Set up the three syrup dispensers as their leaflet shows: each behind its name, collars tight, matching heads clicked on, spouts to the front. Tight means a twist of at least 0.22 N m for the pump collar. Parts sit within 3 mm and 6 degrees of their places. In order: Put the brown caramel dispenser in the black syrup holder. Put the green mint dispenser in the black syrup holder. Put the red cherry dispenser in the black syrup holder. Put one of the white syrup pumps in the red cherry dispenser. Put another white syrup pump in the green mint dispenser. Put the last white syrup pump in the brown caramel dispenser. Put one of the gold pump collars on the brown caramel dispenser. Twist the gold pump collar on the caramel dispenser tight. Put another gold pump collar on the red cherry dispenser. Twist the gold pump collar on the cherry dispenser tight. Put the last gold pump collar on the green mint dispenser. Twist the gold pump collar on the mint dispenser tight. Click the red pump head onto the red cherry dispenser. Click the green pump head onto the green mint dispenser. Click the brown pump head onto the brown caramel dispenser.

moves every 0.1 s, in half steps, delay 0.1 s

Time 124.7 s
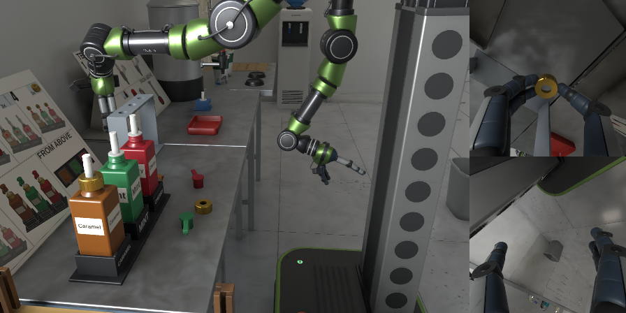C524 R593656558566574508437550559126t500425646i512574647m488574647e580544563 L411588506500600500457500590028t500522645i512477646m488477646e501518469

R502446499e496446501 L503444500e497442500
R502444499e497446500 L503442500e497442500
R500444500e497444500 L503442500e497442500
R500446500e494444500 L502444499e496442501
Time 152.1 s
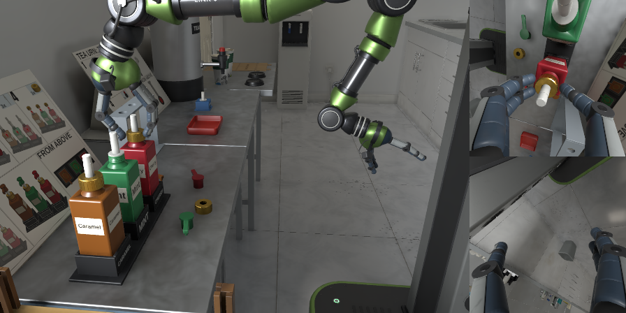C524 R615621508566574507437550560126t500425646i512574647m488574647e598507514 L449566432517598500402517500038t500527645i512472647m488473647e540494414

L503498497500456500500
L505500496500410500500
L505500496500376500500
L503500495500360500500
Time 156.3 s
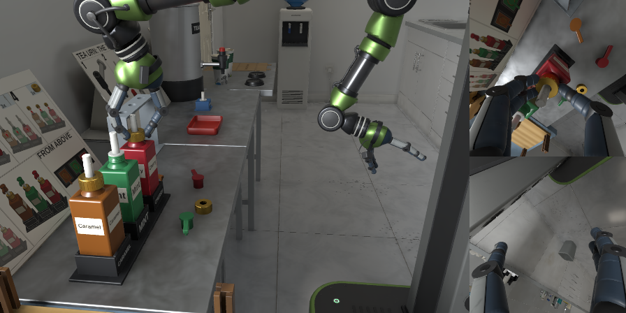C524 R615621508566574507437550560126t500425646i512574647m488574647e598507514 L450566432484598493590517539027t500523644i512479646m488479646e525483415

L505498496500626500500
L503498495500628500500t500482494i500515495m500514496
L502498496500630500500t500480493i500517494m500516495
L502498496497630500500
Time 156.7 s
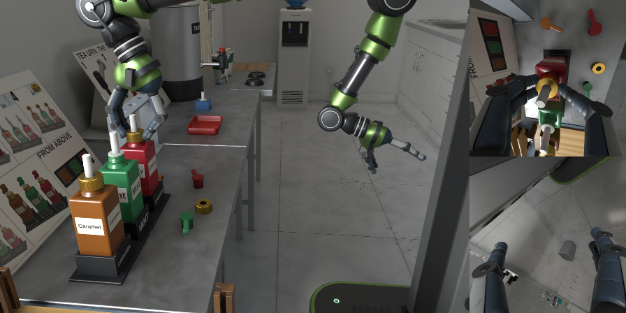C524 R615621508566574507437550560126t500425646i512574647m488574647e598507514 L450566432483598506594518471027t500523644i512479646m488479646e524482417

L500498497497630500500t500479492i500518494m500516494
L500498497497630500500m500517494
L500498497499618498500
L502498499499600498500i500518493
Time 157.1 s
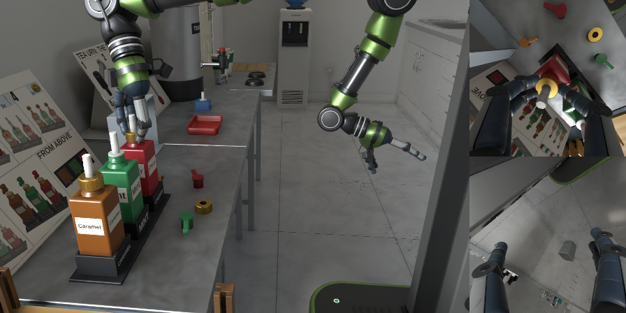C524 R615621508566574507437550560126t500425646i512574647m488574647e598507514 L450566431490598515558518420027t500523644i512479646m488479646e526484419

L502496499498582501500
L502498499498572501500
L502498499498568501500
L499498498500568500500
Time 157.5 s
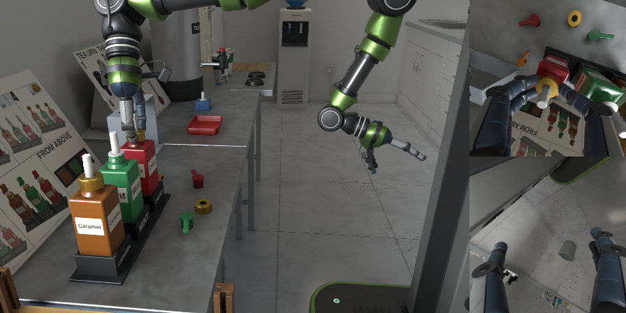C524 R615621508566574507437550560126t500425646i512574647m488574647e598507514 L450566431499598517510517402027t500523644i512479646m488479646e530487419

L500498500500568500500
L499498498501568502500
L500498500501568502500
L500498500501566502500
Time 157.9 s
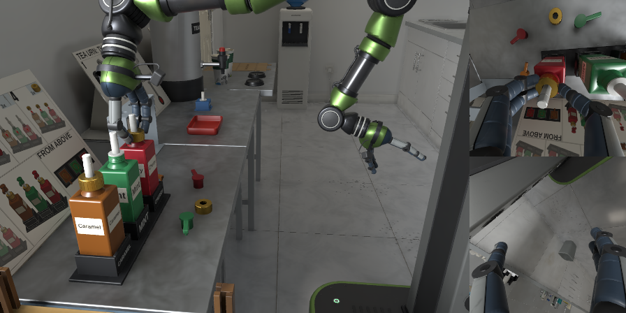C524 R615621508566574507437550560126t500425646i512574647m488574647e598507514 L449566431506598516467518407027t500523644i512479646m488480646e533489418

L500496500498566501500
L500498500498566501500
L500498500498560501500
L500498500501548502500
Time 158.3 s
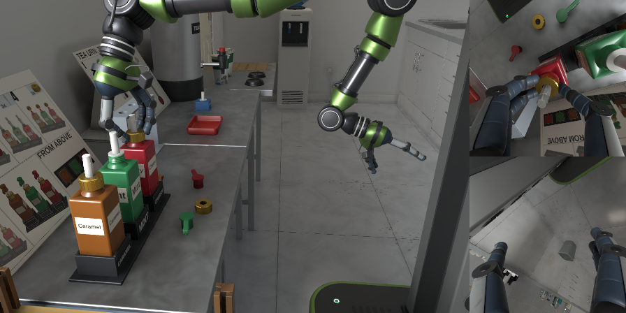C524 R615621508566574507437550560126t500425646i512574647m488574647e598507514 L449566432511598513439517422027t500523644i512479646m488480646e536491417

L503498497500482500500
hold
hold
hold
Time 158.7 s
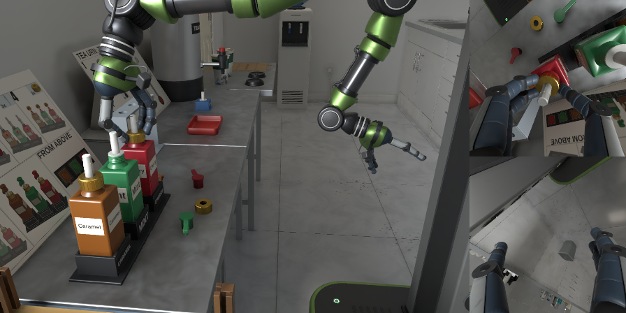C524 R615621508566574507437550560126t500425646i512574647m488574647e598507514 L449566432512598513436518426026t500523644i512478646m488481646e537492417

hold
Lt500489497i500510497m500507498
L503498500t500500499i500501500m500501500
Lt500501500i500499500m500499500
Lt500502500i500497500m500498500
Lt500503500i500496500m500497500
Lt500508501i500491500m500490500
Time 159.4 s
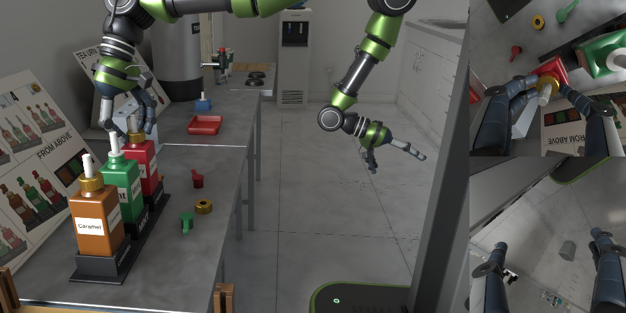C524 R615621508566574507437550560126t500425646i512574647m488574647e598507514 L449566432511598513439517423031t500525644i512476647m488479646e536491417

Lt500510501i500491500m500488500
Lt500506501
Lt500503500
hold
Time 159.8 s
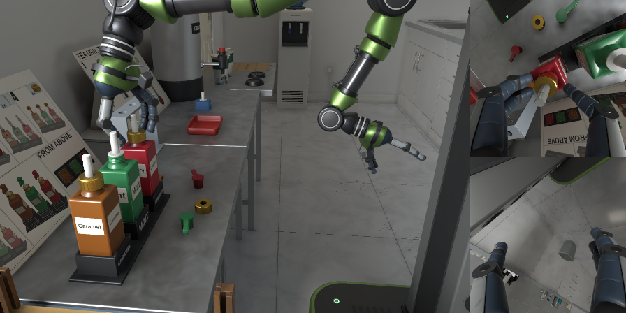C524 R615621508566574507437550560126t500425646i512574647m488574647e598507514 L449566432511598513439517423050t500534645i512467647m488468646e536491417

L502480499
L502448499
L504416499500490503500
L507396499500472506500
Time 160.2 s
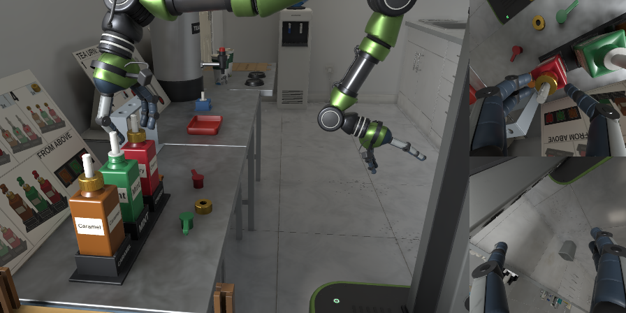C524 R615621508566574507437550560126t500425646i512574647m488574647e598507514 L449564432511598513439517423052t500535645i512466647m488466646e537492417

L520406498502448511500
L536436495506426519500
L549472495511410525500
L553502493516402531500
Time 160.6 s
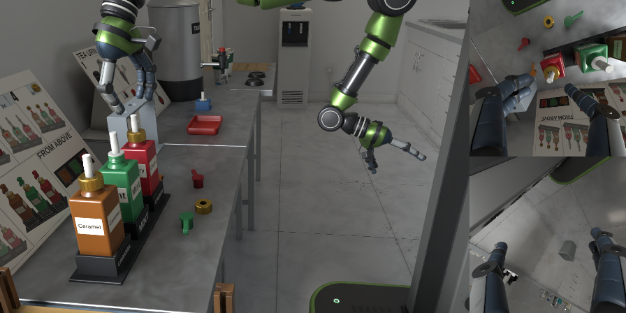C524 R615621508566574507437550560126t500425646i512574647m488574647e598507514 L451548431502599516457515411052t500535645i512466647m488466646e541495416

L550518493522400534500
L544526493528402534500
L540528494533404535500
L537530494539404532500
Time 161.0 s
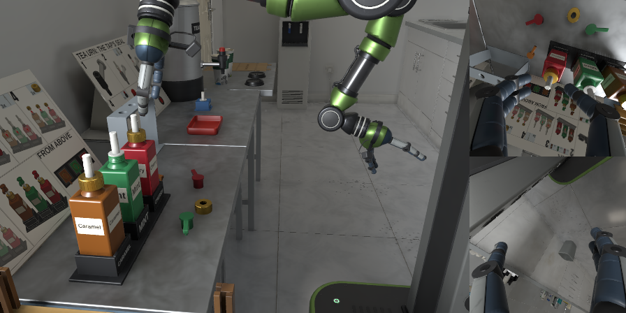C524 R615621508566574507437550560126t500425646i512574647m488574647e598507514 L458549431477595520501521402052t500535645i512466647m488466646e555501413

L536530495544404525500
L533530495546404516500
L531530496549404505500
L529530496550406496500
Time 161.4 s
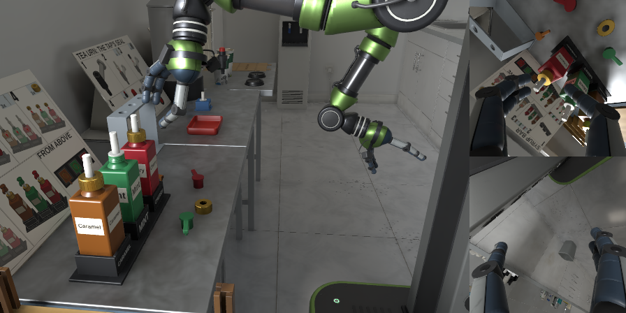C524 R615621508566574507437550560126t500425646i512574647m488574647e598507514 L463555430448583519550548427052t500535645i512466647m488466646e567505410

L527530495552406489500
L527532495552406486500
L526530496553406485500
L526530496553406485500
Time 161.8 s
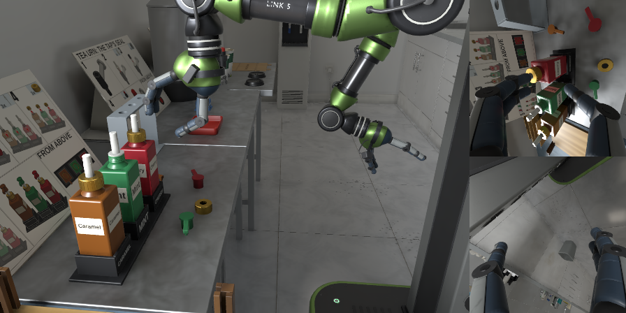C524 R615621508566574507437550560126t500425646i512574647m488574647e598507514 L467560429442581512578559479052t500535645i512466647m488466646e570506408

L524530497553408485500
L524532497555408484500
L524532497556408485500
L524532497556408485500
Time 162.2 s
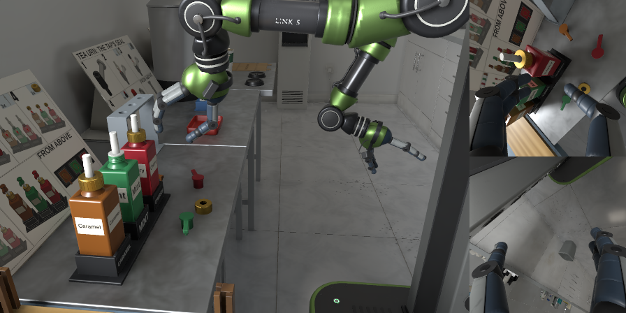C524 R615621508566574507437550560126t500425646i512574647m488574647e598507514 L471564429444582507580552531052t500535645i512466647m488466646e574506406

L523532496553408485500
L521532497554408482500
L519532497548408476500
L517532498542408466500
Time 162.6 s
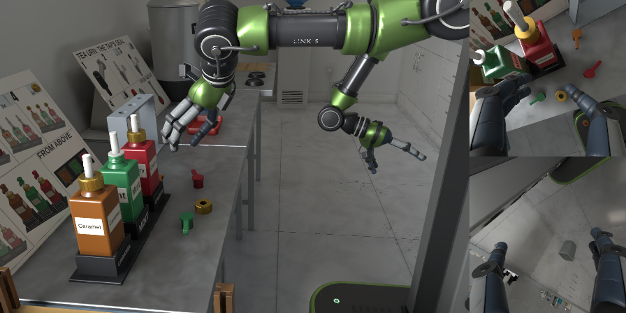C524 R615621508566574507437550560126t500425646i512574647m488574647e598507514 L475571428449586504548524584052t500535645i512466647m488466646e580507405

L517534498537408457500
L516536500531408454500
L517538498527406455500
L516540500521404457500
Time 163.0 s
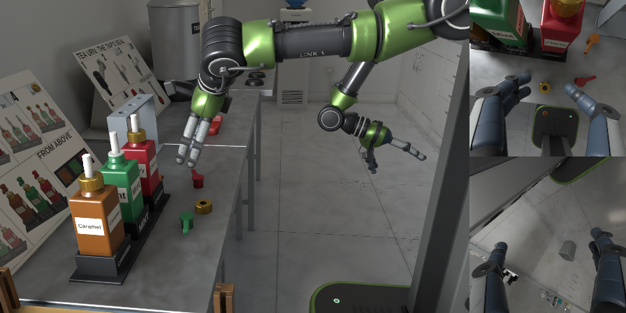C524 R615620508566574507437550560126t500425646i512574647m488574647e598507514 L478577428468595502500498600052t500535645i512466647m488466646e580507405

L516542500515402460500
L514548498509402465500
L513548499507408472500
L511548501505420482500
